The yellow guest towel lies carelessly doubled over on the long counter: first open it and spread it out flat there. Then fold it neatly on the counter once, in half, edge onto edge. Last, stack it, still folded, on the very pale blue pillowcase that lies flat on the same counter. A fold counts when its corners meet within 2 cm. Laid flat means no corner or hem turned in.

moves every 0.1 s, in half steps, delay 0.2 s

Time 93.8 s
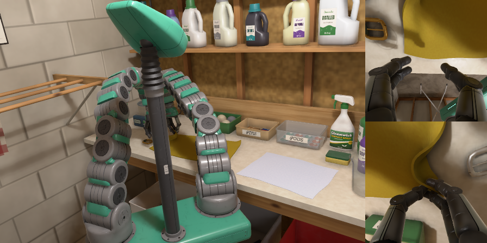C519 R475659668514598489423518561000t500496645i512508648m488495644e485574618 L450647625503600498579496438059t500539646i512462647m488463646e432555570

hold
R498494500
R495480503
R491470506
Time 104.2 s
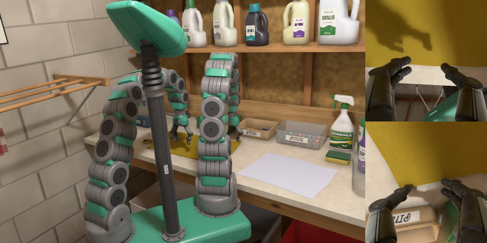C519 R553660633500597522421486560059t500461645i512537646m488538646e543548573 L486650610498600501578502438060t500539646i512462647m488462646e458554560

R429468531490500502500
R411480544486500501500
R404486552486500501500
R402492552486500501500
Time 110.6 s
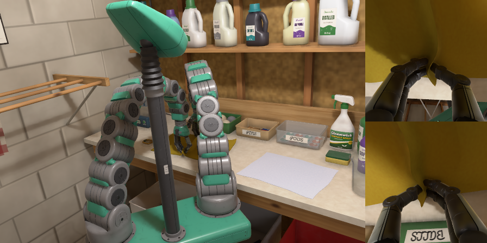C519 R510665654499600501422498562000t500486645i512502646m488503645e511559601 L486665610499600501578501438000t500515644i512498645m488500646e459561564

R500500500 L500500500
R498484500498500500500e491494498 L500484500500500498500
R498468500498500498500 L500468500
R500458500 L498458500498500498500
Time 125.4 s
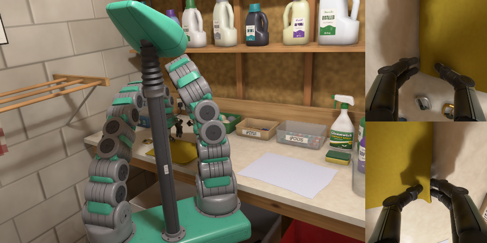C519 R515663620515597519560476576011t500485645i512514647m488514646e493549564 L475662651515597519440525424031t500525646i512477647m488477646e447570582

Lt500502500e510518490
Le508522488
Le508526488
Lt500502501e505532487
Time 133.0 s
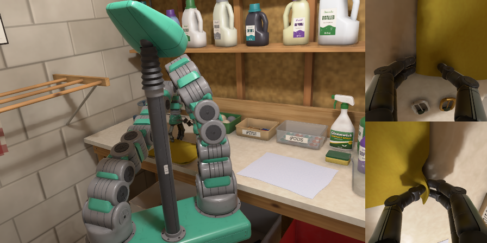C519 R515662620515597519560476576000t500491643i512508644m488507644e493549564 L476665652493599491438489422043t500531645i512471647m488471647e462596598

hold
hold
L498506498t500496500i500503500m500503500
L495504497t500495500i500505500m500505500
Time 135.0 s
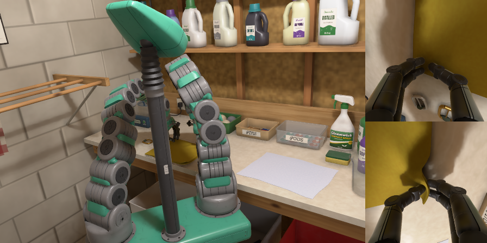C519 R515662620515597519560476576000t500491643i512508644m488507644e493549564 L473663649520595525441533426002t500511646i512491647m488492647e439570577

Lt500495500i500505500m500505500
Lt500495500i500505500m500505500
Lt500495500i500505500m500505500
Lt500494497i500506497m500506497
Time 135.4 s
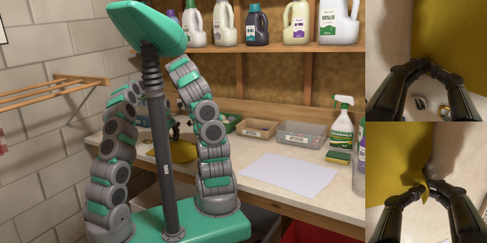C519 R515662620515597519560476576000t500491643i512508644m488507644e493549564 L473663649520595525441532426000t500506646i512496647m488496647e439570577

Lt500481490i500516492m500516492
Lt500471481i500524486m500524486
Lt500469478i500526484m500526484
Lt500471479i500524485
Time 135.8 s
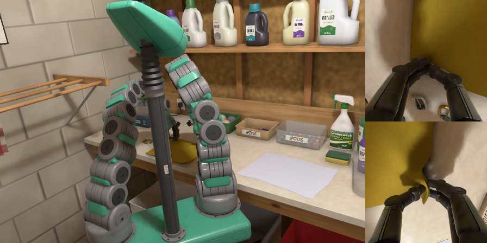C519 R515662620515597519560476576000t500491643i512508644m488507644e493549564 L473663649520595525441532426000t500502645i512499646m488499647e439570578

Lt500475481m500522486
Lt500479484i500517489m500517489
Lt500482487i500514491m500514491
hold
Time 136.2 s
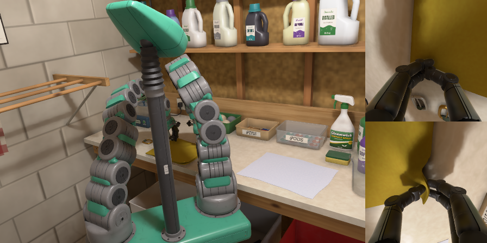C519 R515662620515597519560476576000t500491643i512508644m488507644e493549564 L473663649520595525441532426000t500492640i512508642m488508642e439570578

Lt500484489i500515491m500515491
Lt500515507i500489505m500488505
hold
Lt500488492i500512493m500512493
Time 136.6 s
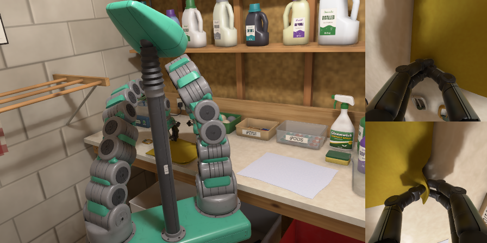C519 R515662620515597519560476576000t500491643i512508644m488507644e493549564 L473663649520595525441532426000t500491640i512506643m488507643e439570578

Lt500481486i500519488m500519488
Lt500482487i500518489m500518489
hold
Lt500484488
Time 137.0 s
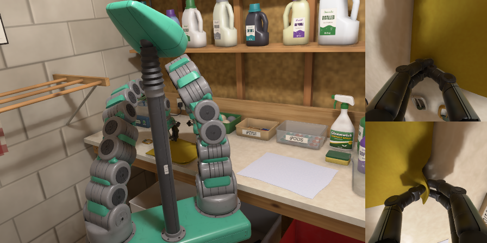C519 R515662620515597519560476576000t500491643i512508644m488507644e493549564 L473663649520595525441532426000t500491639i512508642m488508642e439570578

hold
hold
Lm500515490
hold
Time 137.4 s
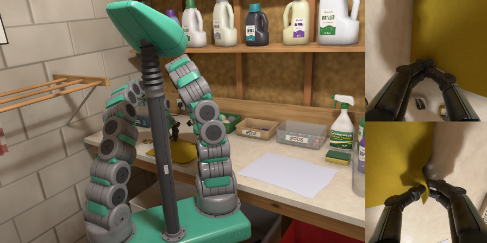C519 R515662620515597519560476576000t500491643i512508644m488507644e493549564 L473663649520595525441532426000t500490640i512508642m488508642e439570578

hold
hold
hold
hold
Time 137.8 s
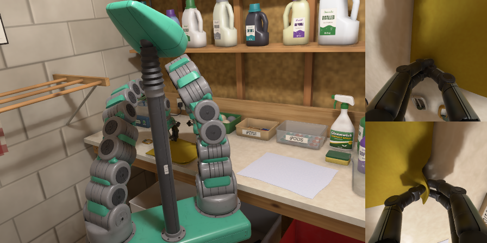C519 R515662620515597519560476576000t500491643i512508644m488507644e493549564 L473663649520595525441532426000t500490639i512508642m488508642e439570578

hold
hold
hold
hold
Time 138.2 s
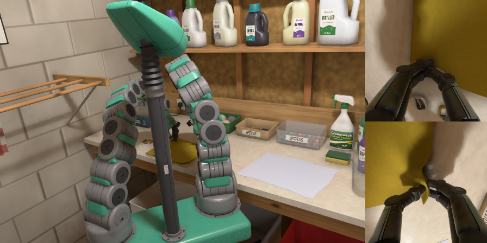C519 R515662620515597519560476576000t500491643i512508644m488507644e493549564 L473663649520595525441532426000t500490639i512508642m488508642e439570578

hold
hold
hold
hold
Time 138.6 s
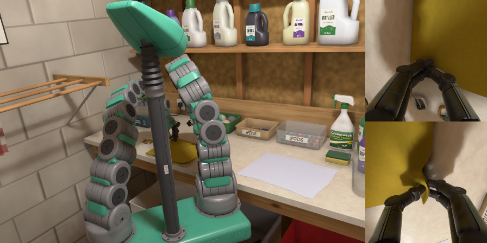C519 R515662620515597519560476576000t500491643i512508644m488507644e493549564 L473663649520595525441532426000t500490639i512508642m488508642e439570578

hold
hold
hold
hold
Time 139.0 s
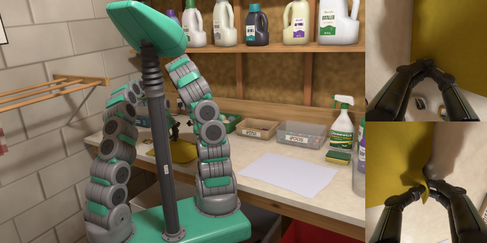C519 R515662620515597519560476576000t500491643i512508644m488507644e493549564 L473663649520595525441532426000t500490639i512508642m488508642e439570578

hold
hold
hold
hold
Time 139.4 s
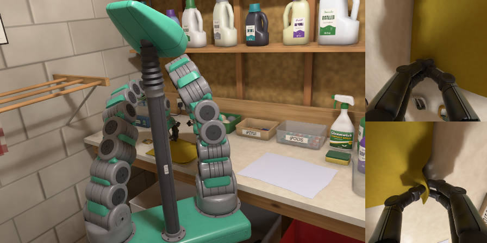C519 R515662620515597519560476576000t500491643i512508644m488507644e493549564 L473663649520595525441532426000t500490639i512508642m488508642e439570578

hold
hold
hold
hold
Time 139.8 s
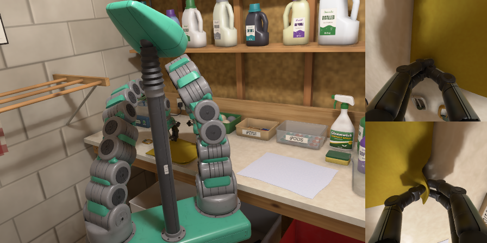C519 R515662620515597519560476576000t500491643i512508644m488507644e493549564 L473663649520595525441532426000t500490639i512508642m488508642e439570578

hold
hold
hold
L500496502498500502500t500487491i500512492m500512492
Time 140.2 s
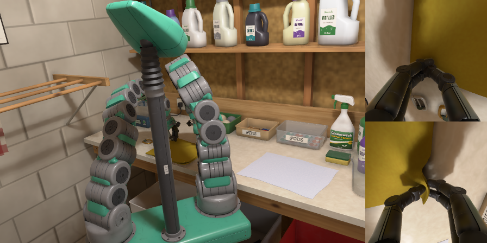C519 R515662620515597519560476576000t500491643i512508644m488507644e493549564 L473663649520595525441532426000t500490639i512508642m488508642e439570578

L503494504495500507500t500499497i500496499m500496499
L505494505492500510500t500523505i500476504m500476504
L507496505492500510500t500536506i500470504m500470504
L508496509492500510500t500538508
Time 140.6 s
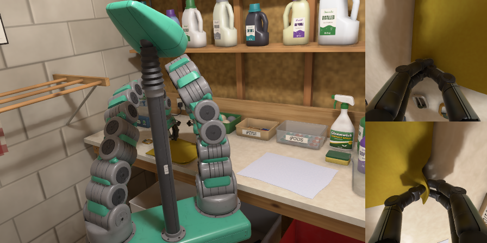C519 R515662620515597519560476576000t500491643i512508644m488507644e493549564 L473662649516596522440527424000t500491638i512504642m488504642e443570579

L507500507490500512500t500534508i500474506m500474506
L508502509492498512500t500523504i500478504m500477504
L508500509492498510500t500508499i500488501m500488501
L508500509492500510500t500505499
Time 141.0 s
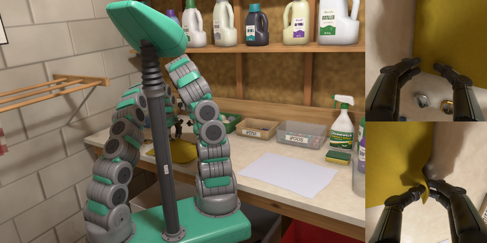C519 R515662620515597519560476576000t500491643i512508644m488507644e493549564 L475662651508598515439517423033t500527646i512477647m488477647e451574583

L508502509492500512500t500502500
L506500507490500512500
L506502507490500512500
L506502509492498512500
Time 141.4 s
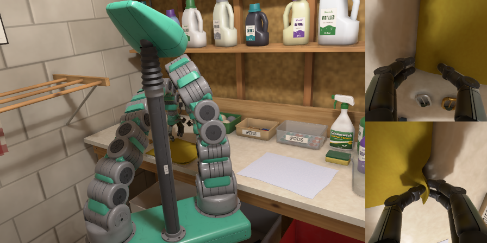C519 R515662620515597519560476576000t500491643i512508644m488507644e493549564 L476661653500600508438507422044t500531645i512470647m488470647e459580587

L506502507490498512500
L503504505490500510500
L503504505493500507500e517544525
L505506505493500507500e506538527
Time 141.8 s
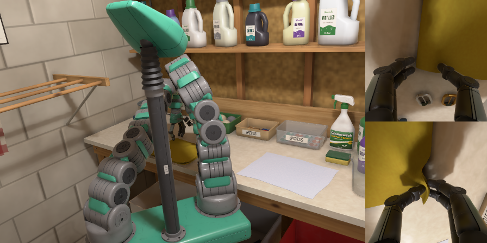C519 R515662620515597519560476576000t500491643i512508644m488507644e493549564 L477662654492600501438496421044t500531645i512470647m488470647e467590593

L503510504493500506500e494542530
L500516500495500503500e490534522
L500512500498500500500e492516512
L500512500e495508505
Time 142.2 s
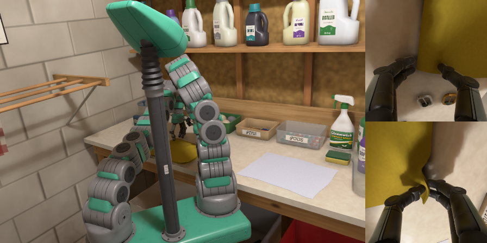C519 R515662620515597519560476576000t500491643i512508644m488507644e493549564 L478663655488599497439490422044t500531645i512470647m488470647e466598598

L498512500
hold
hold
hold
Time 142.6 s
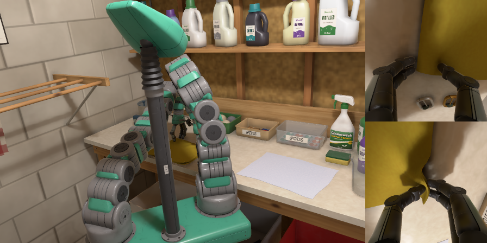C519 R515662620515597519560476576000t500491643i512508644m488507644e493549564 L478665654489599496439490422044t500531645i512470646m488470647e466597598

L498508500498500502500
Lt500499500m500502500
L496508499t500495500i500504501m500506500
L495508495i500504501
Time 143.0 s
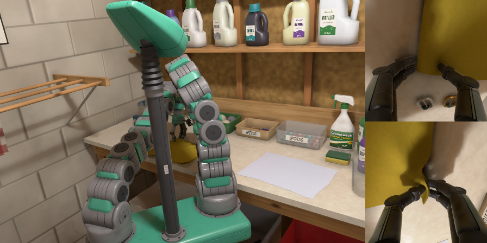C519 R515662620515597519560476576000t500491643i512508644m488507644e493549564 L478665655489599496439490422044t500531645i512470646m488470647e466598598

L495508495t500495500m500506500
L495508495t500495500m500506500
L493508495t500495500i500505500m500506499
L493508493t500495500m500506499
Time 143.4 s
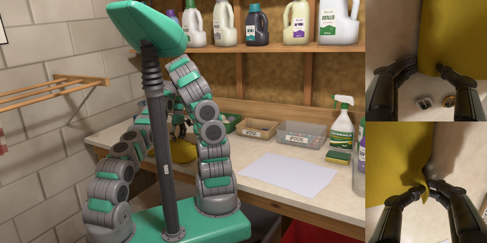C519 R515662620515597519560476576000t500491643i512508644m488507644e493549564 L478665654489599496439490422036t500527646i512472646m488476647e465595597

L493510493t500495500i500505500m500506499
L493510495t500495500
L493510495t500495500m500505500
L493510495t500494500m500505500
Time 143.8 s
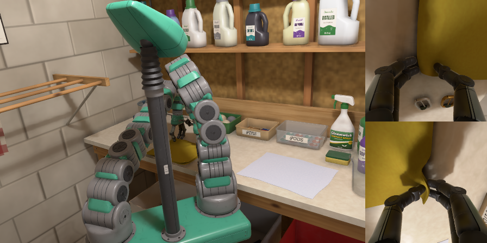C519 R515662620515597519560476576000t500491643i512508644m488507644e493549564 L477665653489599496439490422029t500523646i512473646m488480647e465593596

L493510495t500494500m500506500
L493510495t500499499m500507499
Lm500507499
L495510497i500501500m500507499
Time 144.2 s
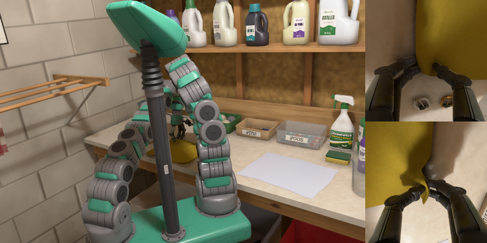C519 R515662620515597519560476576000t500491643i512508644m488507644e493549564 L476664652489599496439490422026t500520646i512471647m488483648e464591595

Lm500507499
Lm500507499
Lt500500501i500499500m500507499
Lm500507499
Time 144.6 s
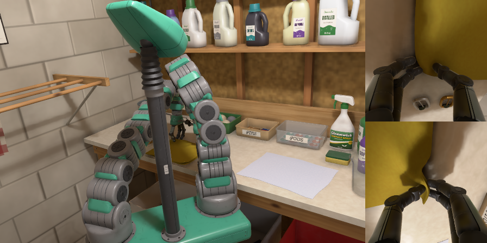C519 R515662620515597519560476576000t500491643i512508644m488507644e493549564 L476665652489599496439490422025t500521645i512471646m488487648e464591595

Lt500500501i500499501m500503499
Lt500488496i500509499m500512495
Lt500476489i500519496m500521490
L496508499498500498500t500468482i500526492m500528485
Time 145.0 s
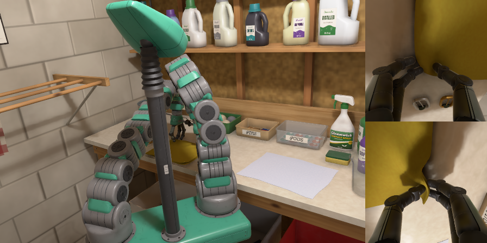C519 R515662620515597519560476576000t500491643i512508644m488507644e493549564 L476665652488599496439490422024t500521646i512471646m488488648e464591595

L496504501497500496500t500471484i500523493
L496500501495500497500t500476487i500520493m500523487
L498500500495500495500m500522488
Li500520493
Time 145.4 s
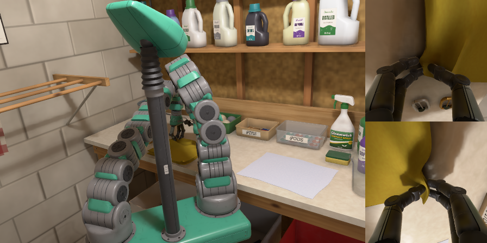C519 R515662620515597519560476576000t500491643i512508644m488507644e493549564 L476665652490599494438489422007t500511642i512479645m488496645e463592597

hold
Lm500522488
Li500520493
Lt500477487
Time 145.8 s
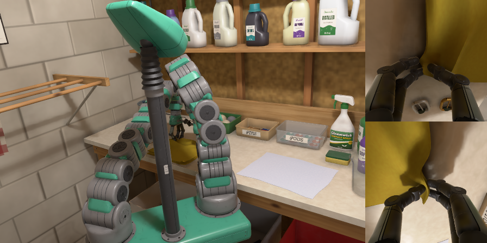C519 R515662620515597519560476576000t500491643i512508644m488507644e493549564 L476665652492599493438489422006t500511642i512479645m488496645e462593597

L500502500
hold
hold
R500492498 L498486498
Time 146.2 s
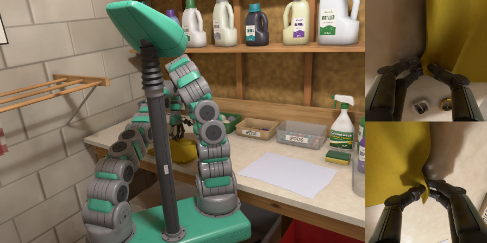C519 R515662620515597519560476576000t500491643i512508644m488507644e493549564 L476665652492599493438489422006t500511642i512479645m488496645e462593597

R497482496 L495468495
R494470493498500502500 L492454489502498500500i500520493m500522488
R492462489495500505500 L487446484504498497500t500476487m500523488
R489458484492500510500 L481448477505500495500m500524487
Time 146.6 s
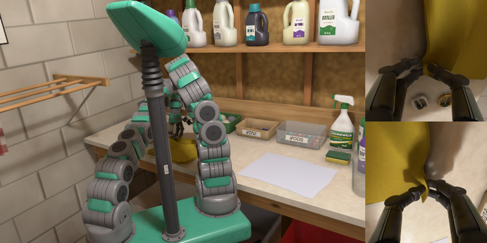C519 R514659619514597519560477576000t500491643i512507644m488507644e493547561 L475659651492599493439490422002t500510642i512485643m488496646e461589596

R483458479486500513500 L478456474507500493500i500515494
R484460481486500513500 L480462473506500491500t500476486m500525486
R486468482488500513500 L483472479505500493500i500516494
R491480485492500510500 L489484486503500495500
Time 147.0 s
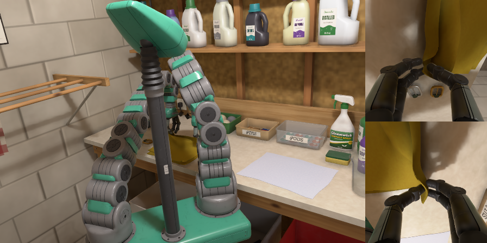C519 R510650615506599511562488578000t500491643i512507644m488507644e498541558 L470649645498600498438497421002t500509642i512485643m488496646e454572587

L495492495
hold
hold
hold
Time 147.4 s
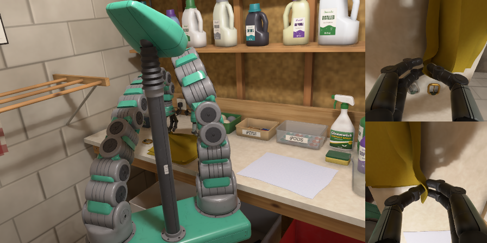C519 R509647613502600507562493578000t500491643i512507644m488507644e501539558 L469647643500600500438500421002t500509642i512485644m488496646e451567584

L500500500
hold
hold
R490480492 L491480494
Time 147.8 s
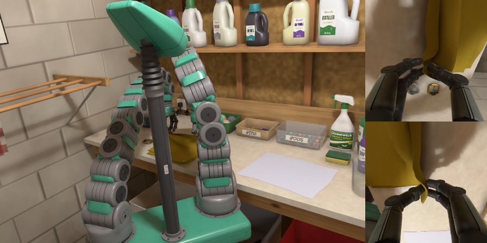C519 R509647613502600507562493578000t500491643i512507644m488507644e501539558 L469647643500600500438500421002t500509642i512485644m488496646e451568584

R480460484 L481460486
R475444478 L473442479
R475432477 L473432475
R480424473 L478422474
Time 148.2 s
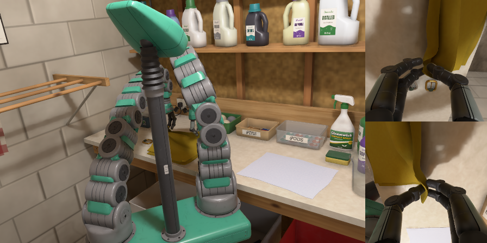C519 R506639610502600508562493578000t500491643i512507644m488507644e498536551 L466640640500600500438500421002t500509642i512485644m488496647e448562580

R489422474498500502500 L487420474
R498422472 L495422475502500500500
R505422474494500501500 L501420475504500497500
R507422474492500502500 L505420474509500492500
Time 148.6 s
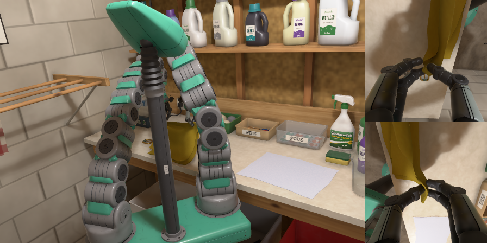C519 R503622604501600508562493578000t500491643i512507644m488507644e497530540 L462623634500600501438501421002t500509642i512486644m488496647e445552573

R509426474490500502500 L507424472512500489500
R510438478490500502500 L505436476511500492500m500526485
R509456484 L505454483509500494500
R504478491 L502476491t500475486
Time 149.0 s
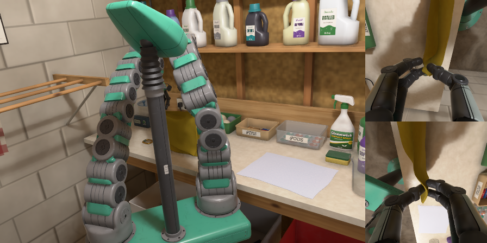C519 R504606598500600502562498578000t500491643i512507644m488507644e500524535 L464607629507599509439511422002t500509642i512485644m488496647e442541563

R502492500498500500500
hold
Lt500475485i500517493
L500500500m500527484
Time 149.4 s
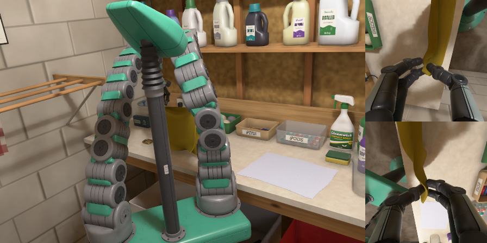C519 R505604597500600501562500578000t500491643i512507644m488507644e501523535 L464604628508599511439513422002t500509643i512485644m488495647e441539560

hold
hold
hold
hold
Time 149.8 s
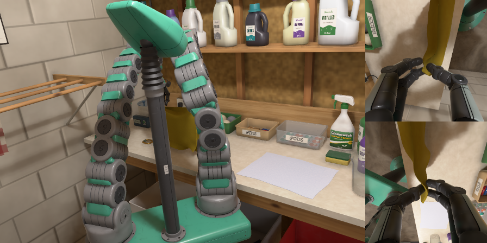C519 R505604597500600501562500578000t500491643i512507644m488507644e501523535 L464604628508599511439513422001t500509643i512485644m488495647e441539560

hold
hold
hold
hold
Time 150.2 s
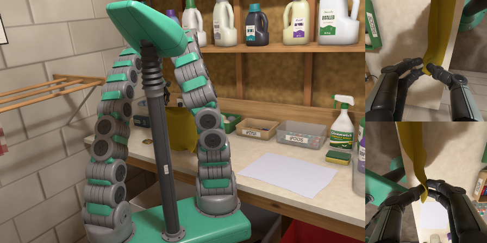C519 R505604597500600501562500578000t500491643i512507644m488507644e501523535 L464604628508599511439513422001t500509643i512485644m488495647e441539560

hold
hold
hold
hold
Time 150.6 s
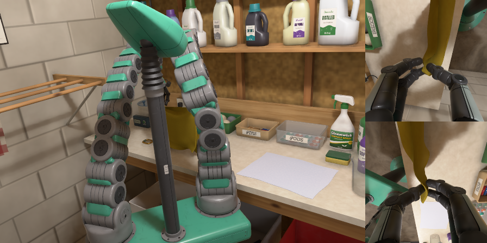C519 R505604597500600501562500578000t500491643i512507644m488507644e501523535 L464604628508599511439513422001t500509643i512485644m488495647e441539560

hold
hold
hold
hold
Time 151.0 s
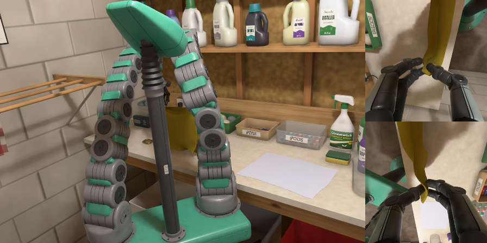C519 R505604597500600501562500578000t500491643i512507644m488507644e501523535 L464604628508599511439513422001t500509643i512485644m488495647e441539560

hold
hold
hold
hold
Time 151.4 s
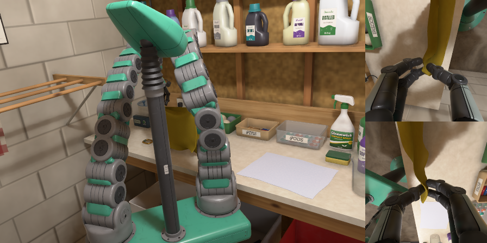C519 R505604597500600501562500578000t500491643i512507644m488507644e501523535 L464604628508599511439513422001t500509643i512485644m488495647e441539560

hold
hold
hold
hold
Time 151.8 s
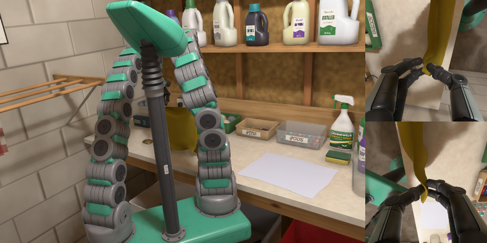C519 R505604597500600501562500578000t500491643i512507644m488507644e501523535 L464604628508599511439513422001t500509643i512485644m488495647e441539560

hold
hold
hold
R518500486 L518500488498502500500
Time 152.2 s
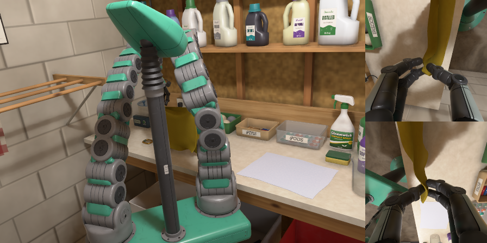C519 R505604597500600501562500578000t500491643i512507644m488507644e501523535 L464604628508599511439513422001t500509643i512485644m488495647e441539560

R537498470500502500500 L540500476496504501500
R553498459500504500500 L558498466495504503500
R563500450498506498500 L569498460495504505500
R571500445498506498500 L576500454495506503500
